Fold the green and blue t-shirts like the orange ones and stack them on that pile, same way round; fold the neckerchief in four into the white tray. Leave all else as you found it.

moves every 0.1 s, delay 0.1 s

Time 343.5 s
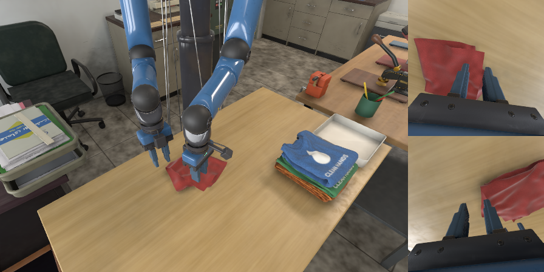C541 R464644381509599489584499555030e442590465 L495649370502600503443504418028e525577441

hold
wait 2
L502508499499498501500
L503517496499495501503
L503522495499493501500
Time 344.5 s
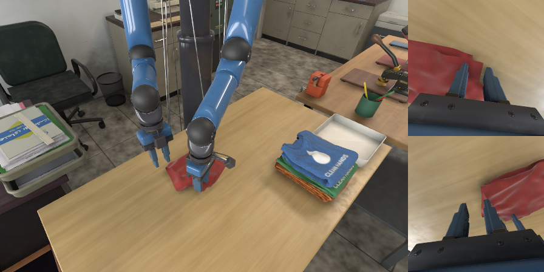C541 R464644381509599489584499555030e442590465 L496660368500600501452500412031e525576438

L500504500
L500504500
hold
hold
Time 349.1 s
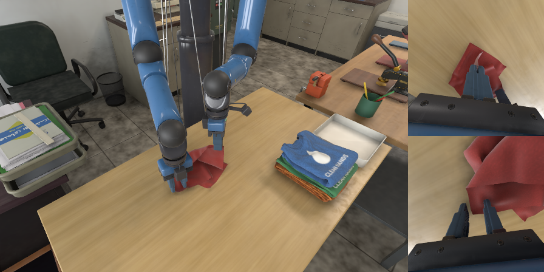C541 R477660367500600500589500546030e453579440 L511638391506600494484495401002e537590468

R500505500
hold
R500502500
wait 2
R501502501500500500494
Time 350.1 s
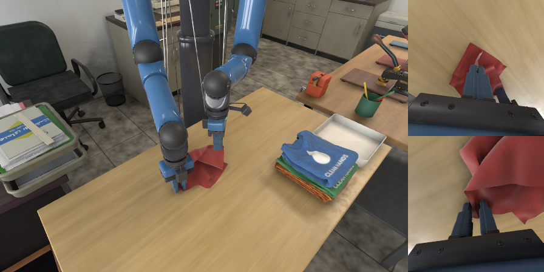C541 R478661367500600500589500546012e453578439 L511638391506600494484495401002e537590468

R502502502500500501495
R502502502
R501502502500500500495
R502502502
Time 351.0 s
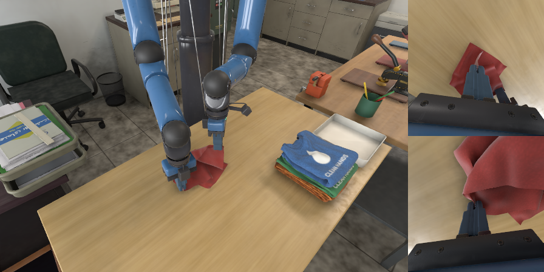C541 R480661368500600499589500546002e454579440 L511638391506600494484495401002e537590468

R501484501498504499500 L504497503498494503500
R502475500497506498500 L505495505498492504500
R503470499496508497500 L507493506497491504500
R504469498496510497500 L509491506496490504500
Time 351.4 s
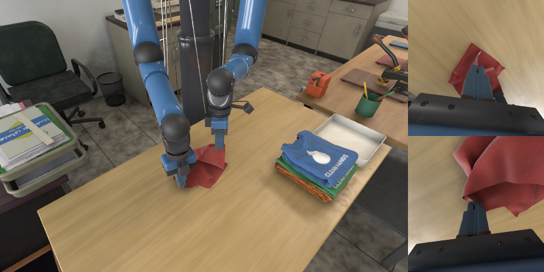C541 R480655368502600497591500541002e452581444 L512637392502600492492492401002e539591471

R505471497496512496500 L509490506496488504500
R506472495496514495500 L510489506495487503500
R507472493497515495500 L512487507495487503500
R509472493497515495500 L512484507495487503500
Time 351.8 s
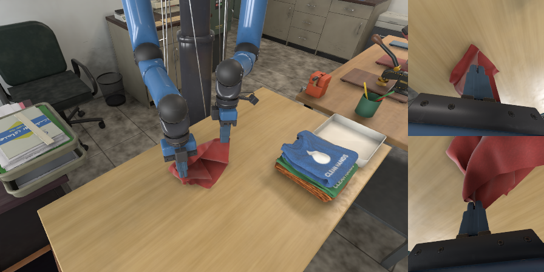C541 R483642366507599489597496524002e451583448 L516633395498599485510485402002e542592478

R511473491496514495500 L512482507495487503500
R512473491496514495500 L513481507495487503500
R512472490496514495500 L514480506495487503500
R512472490496514495500 L514480506495487503500
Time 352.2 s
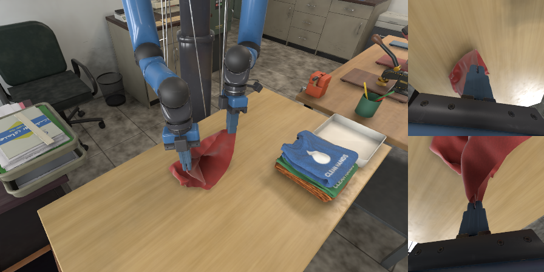C541 R487629363511598482599489502002e452583447 L522625398497597477531479407002e544592485

R512471490497514494500 L513479505495488504500
R512470491497514493500 L513477504494488505500
R512470492496513492500 L514476504494487506500
R513469492496513492500 L514475503494488506500
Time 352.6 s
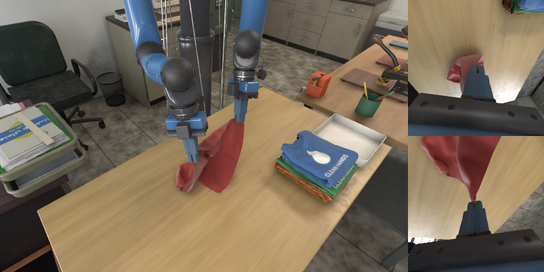C541 R492616358515595474596480481002e454581445 L528615400496595468549474417002e546592490

R514469492496513492500 L514473502494488506500
R515469492496513491500 L515471501494488506500
R515469492496512491500 L516470500494488507500
R514470492496511492500 L515471500494488506500
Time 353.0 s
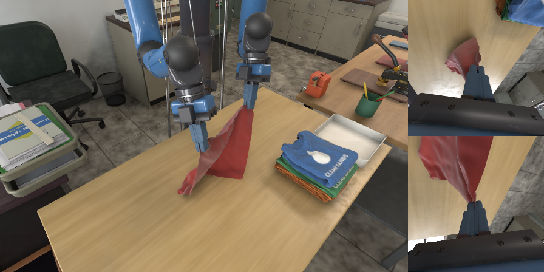C541 R499603355521591464587466464002e456580443 L535603401494591458566473431002e546592493

R513472493497511493500 L514473500494489505500
R510478495498509494500 L511478500496492504500
R508483496498506496500 L508483499497494503500
R504492498499503498500 L504491499
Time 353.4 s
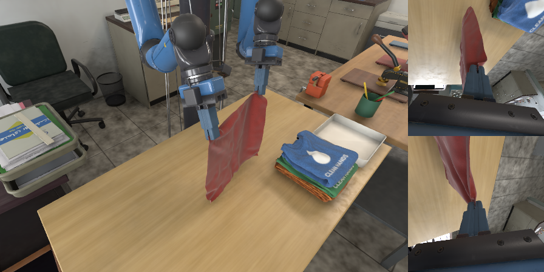C541 R504591352524587456576455453002e459578440 L541591401493586450579474444002e545592491

R501498499 L501497500
hold
hold
hold
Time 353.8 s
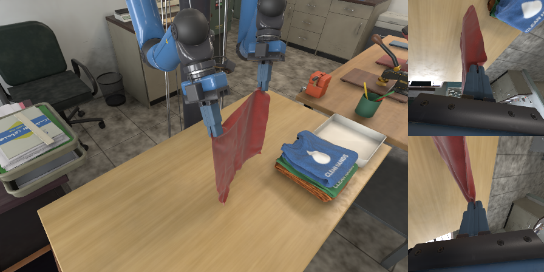C541 R505589351524586455574454451002e460577440 L542589401494586449581474447002e545592490

hold
hold
R499499501
hold
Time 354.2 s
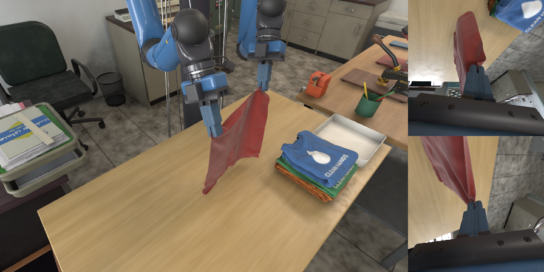C541 R505589351524586455574454451002e460577440 L542589401494586449581474447002e545592490

hold
R500500500
hold
hold
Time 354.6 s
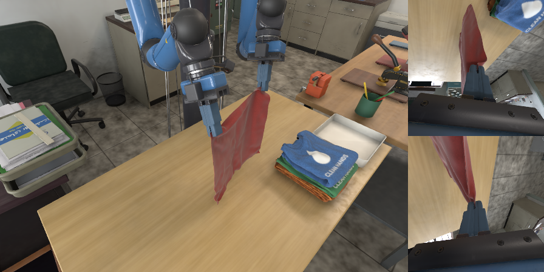C541 R505589351524586455574454451002e460577440 L542589401494586449581474447002e545592490

hold
hold
hold
hold
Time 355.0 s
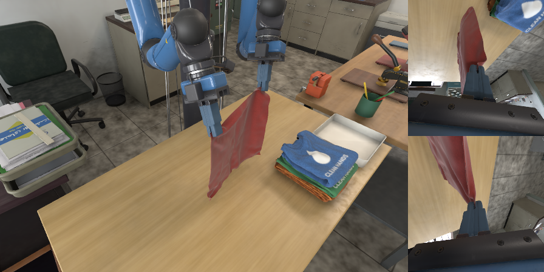C541 R505589351524586455574454451002e460577440 L542589401494586449581474447002e545592490

R495505505501501501500 L495505505501500501500
R489511510502501501500 L489511510502500500500
R484516514503500501500 L484516514503500500500
R481518517504500502500 L481519517504500500500
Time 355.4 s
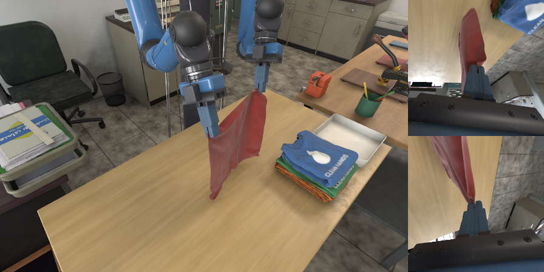C541 R503591353523587456574455450002e458579442 L540592403494587450581475446002e545592493

R479520519504500502500 L479520519505500500500
R479520519504500502500 L479519519505500499500
R479519518503500502500 L479519518504500499500
R479519517503500502500 L479519518504500500500
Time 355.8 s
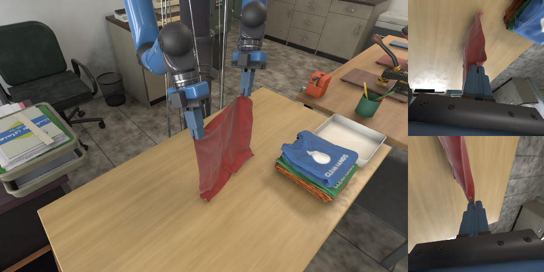C541 R494600361521590461575460448002e453583449 L531600411495590456580478445002e548591502

R479520518504500502500 L479519518504500500500
R480520518505500503500 L479520518505500500500
R479521517505500503500 L480521517505500500500
R479521517504500502500 L480521517505500500500
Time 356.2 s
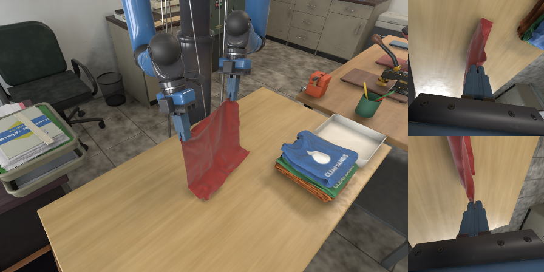C541 R485608369518593467577466446002e448587457 L521609419496592462580481444002e554590506

R480521517504500502500 L480521517505500500500
R480521517504500503500 L479520517505500500500
R480521517505500503500 L479520517505500500500
R479520516505501502500 L479520516505500500500
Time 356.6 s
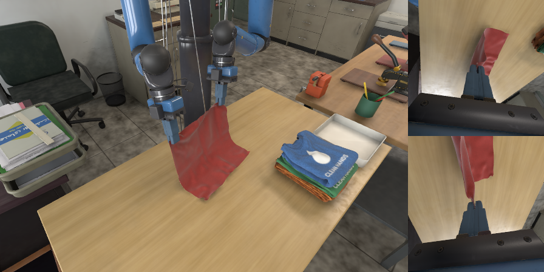C541 R476618377515595472578472444002e444590464 L512619426497595469580484443002e559589505

R480519515504501502500 L480519515505501500500
R482518513503500502500 L482517514504500501500
R486514511503500502500 L486514511503500501500
R490510509502500502500 L490510508502500500500
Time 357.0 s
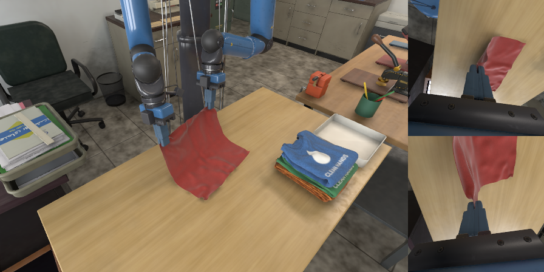C541 R467627383512597478578478442002e441591471 L504627433497597475580488442002e561590502

R495505504 L495505505502500500500
hold
R500500500
hold
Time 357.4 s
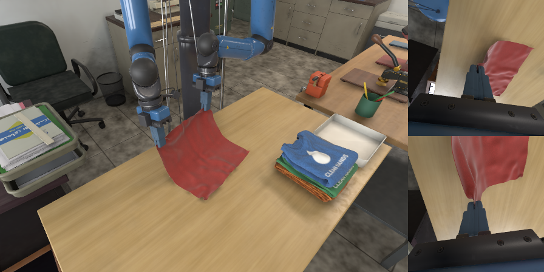C541 R464630386510597480579480442002e440591473 L501630435497597478580489441002e561590501

hold
hold
hold
hold
hold
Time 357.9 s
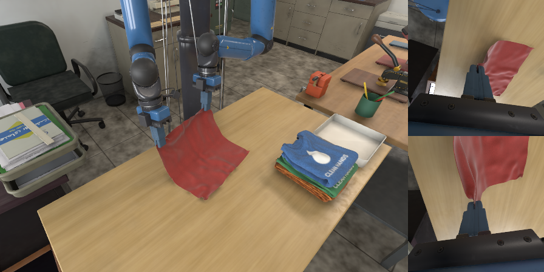C541 R464630386510597480579480442002e440591473 L501630435497597478580489441002e561590501

hold
R492500506 L492500505
R486500511 L485501510
R489501508501500500500 L489502509
R497503502502500501500 L498502503502500500500
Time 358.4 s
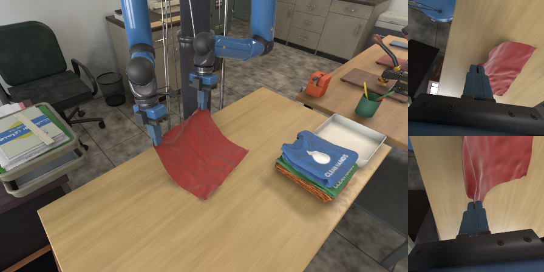C541 R461630388510597480579480442002e439592476 L497630438497597477580489441002e561590499

R512504490503500502500 L513504492504500500500
R525505480504500502500 L526505482505500500500
R529507477505500503500 L531507479505500499500
R527509478505500503500 L529509480505500499500
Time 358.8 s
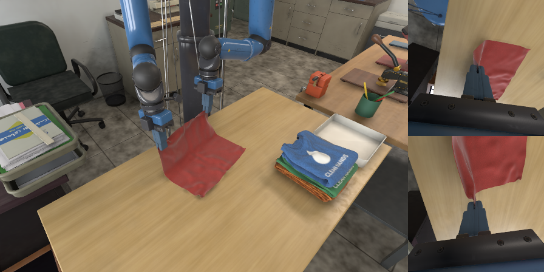C541 R467632383508599485579485441002e441591469 L504632433497599484580492441002e559590501

R524511480504500502500 L526512482504500499500
R523513483503500501500 L523514483504500499500
R521515485503500501500 L522516484504500499500
R520516485504500502500 L521517486504500499500
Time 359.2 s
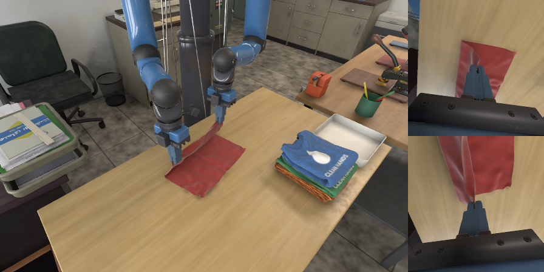C541 R478638375504600492580492440002e448587455 L515638425498600491580496440002e553591501

R518517486504500502500 L519518487504500499500
R516517487503500502500 L516517488503500499500
R511514491502500501500 L512514492503500499500
R507510495501500501500 L508510495
